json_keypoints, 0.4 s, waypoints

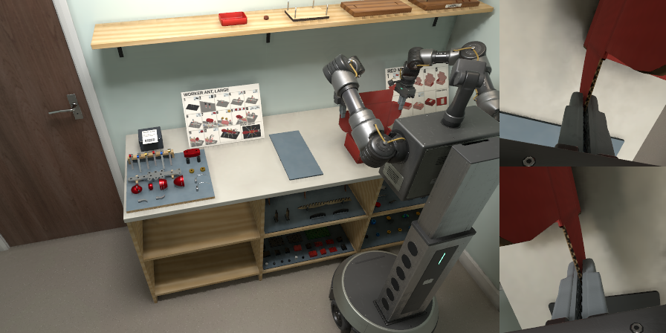R 581 -222 994, -11 7 -99, 99 -4 -11, 3. L 589 109 997, -10 -6 -99, -99 -9 11, 3. Base. Camera -801 983 2037, 72 -20 -66, -27 -96 0
{"right": {"points": [593.7, -230.4, 1112.8, 569.7, -221.9, 994.9, 592.1, -222.8, 992.5]}, "left": {"points": [601.2, 116.4, 1116.3, 577.4, 107.8, 998.5, 599.8, 109.8, 996.0]}, "base": [0.0, 0.0, 0.000]}

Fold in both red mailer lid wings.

{"right": {"points": [589.1, -229.8, 1113.7, 567.5, -221.0, 995.5, 587.3, -222.8, 993.5]}, "left": {"points": [595.1, 115.3, 1117.3, 573.9, 106.4, 999.1, 593.7, 109.2, 997.0]}, "base": [0.0, 0.0, 0.001]}
